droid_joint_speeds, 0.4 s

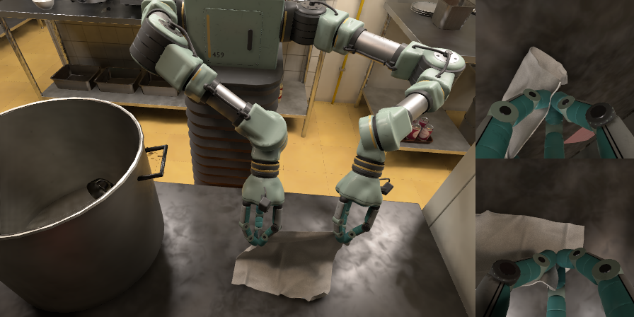R joints 102 -11 -124 74 -122 67 17, 608 115 107, 53 1 -85, -42 -87 -26, 1, tips 0 -6 147, 8 6 147, -7 7 147. L joints 85 59 -93 104 -131 68 92, 587 304 119, 48 -14 -86, 49 86 14, 0, tips 0 4 148, 8 -6 148, -5 -4 149. Torso joints 447. Camera 960 82 693, -72 -4 -70, -9 100 3

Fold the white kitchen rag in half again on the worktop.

[-0.18, 0.03, 0.06, 0.37, -0.32, 0.20, 0.32, 0.69, 0.000, 0.000, 0.000, 0.000, 0.000, 0.000, 0.000, 0.000, 0.000, -0.23, 0.20, -0.13, 0.40, -0.35, -0.14, 0.40, 0.63, 0.000, 0.000, 0.000, 0.000, 0.000, 0.000, 0.000, 0.000, 0.000, -0.001]
